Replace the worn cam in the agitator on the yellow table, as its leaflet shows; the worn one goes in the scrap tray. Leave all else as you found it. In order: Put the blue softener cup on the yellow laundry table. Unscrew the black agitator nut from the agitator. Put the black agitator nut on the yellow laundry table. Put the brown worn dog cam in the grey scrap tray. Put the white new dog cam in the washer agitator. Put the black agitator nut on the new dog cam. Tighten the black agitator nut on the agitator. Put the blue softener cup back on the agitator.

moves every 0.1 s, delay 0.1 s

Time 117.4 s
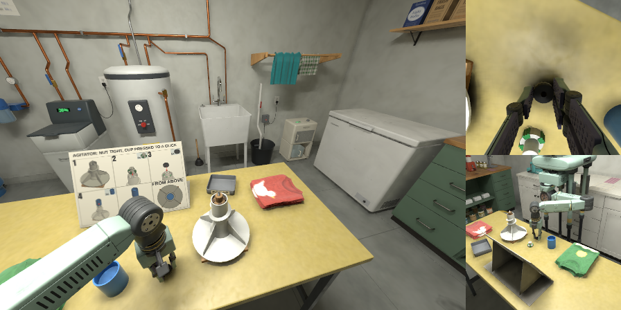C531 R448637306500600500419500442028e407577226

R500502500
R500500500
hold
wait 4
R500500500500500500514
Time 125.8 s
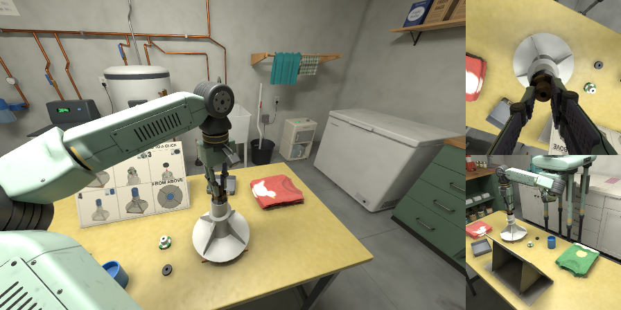C531 R489580336500600500419500441022e424542278

R500494500
R499494500
R499494500
R500494500
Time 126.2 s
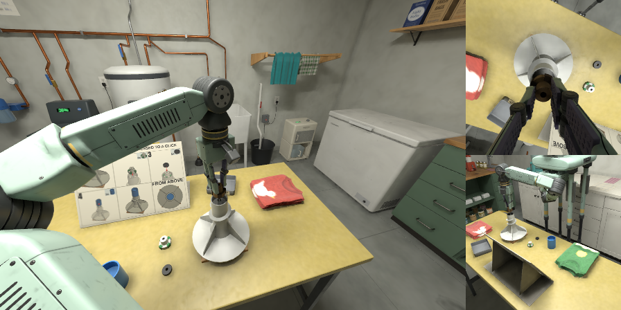C531 R488577336500600500419500441022e424541278

R500494500
R500494500
R500494500
R500495500
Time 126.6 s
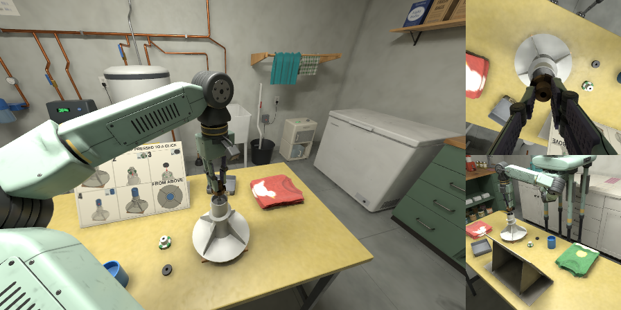C531 R488575336500600500419500441022e425540278

hold
hold
hold
R500500509
R500500518500501500500e507498510
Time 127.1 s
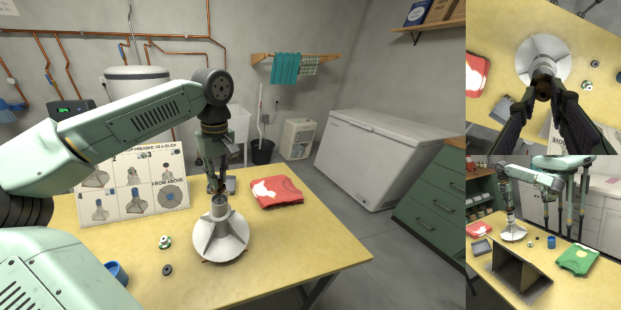C531 R488574336500600500419500441022e425540278

R500500525
R499500527500501500500
R499500528
R499501531
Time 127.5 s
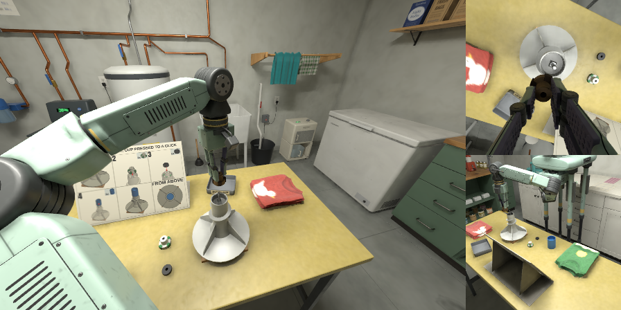C531 R488574346500600499418499442022e429539284

R499502532501501500500
R499503533
R499506534501501500500
R499509537501501500500
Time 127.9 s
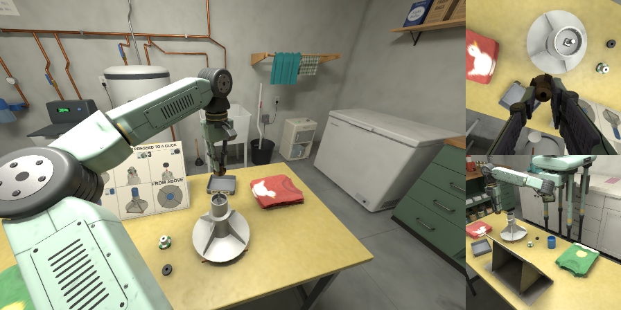C531 R488575359500600499418499443022e433541292

R498513538501502500500
R498517539
R498522540501501500500
R499527540501501500500
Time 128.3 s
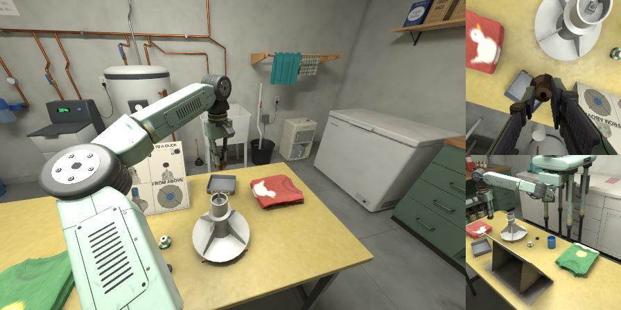C531 R487580375500600499417500444022e439545302

R499530538501502501500
R499530534
R498530529501501500500
R498529524501501500500
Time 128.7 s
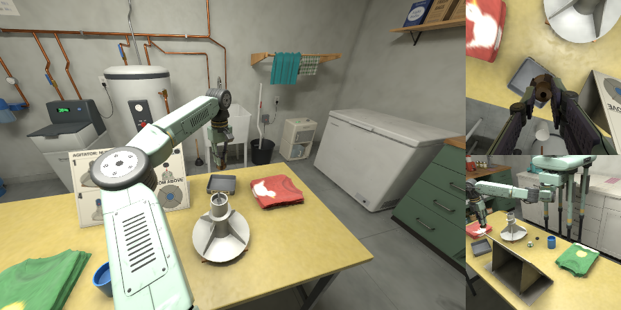C531 R487592390500600499416499446022e446552312

R498530520501501500500
R499530517501501500500
R499531514
R499531511501501500500
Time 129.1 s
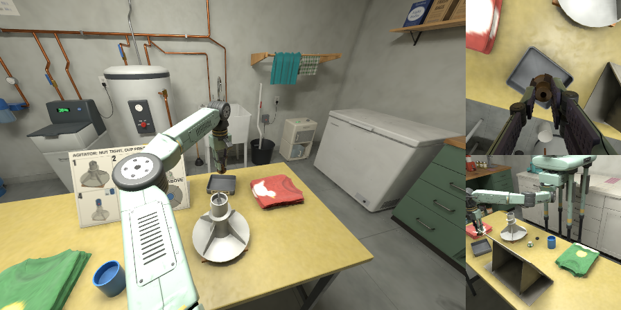C531 R486604398500600499415499447022e450558317

R499532509
R499532508
R499532507
R500530505500501500500
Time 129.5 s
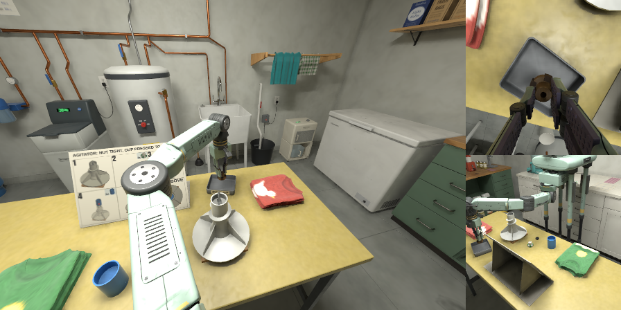C531 R485617401500600500415500448022e450565319

R500527503
R499522501
R499513500
hold
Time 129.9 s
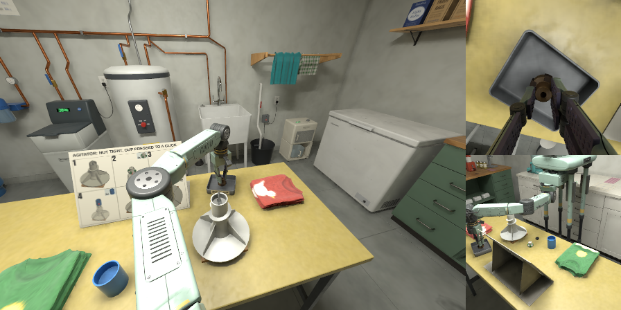C531 R485628402500600499414499449022e450571320

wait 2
R500501500
R500504500
R501505500
R500505500
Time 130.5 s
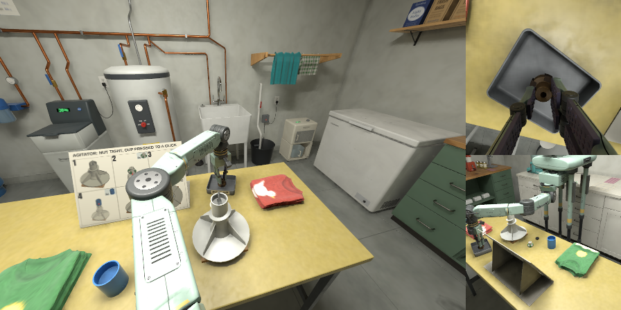C531 R485629402500600500414500449022e449571320

R500504500
R500504500
R501503500
R501503500
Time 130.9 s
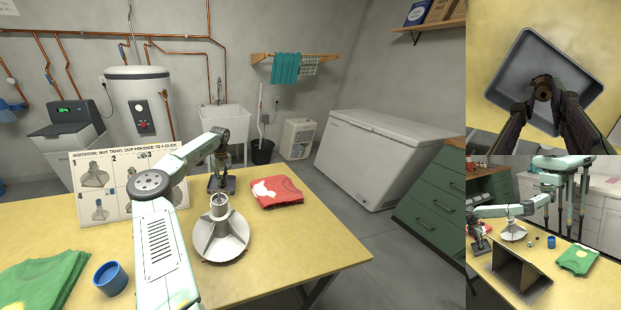C531 R485630402500600500414500449022e449572320

hold
R500500500
hold
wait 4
R500500500500500500516
